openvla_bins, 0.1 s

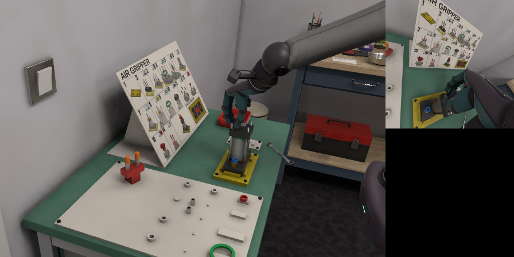R 113 -19 1005, -6 89 46, -50 -42 76, 14, tips 15 32 125, 23 61 125, 6 61 125, -10 40 66, -22 39 59. Base. Camera 588, 6 -89 -46

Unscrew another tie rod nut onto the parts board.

128 128 128 128 128 128 12 128 130 128 128 126 128 128 126 128 128 128 128 128 128 128 128 128 128
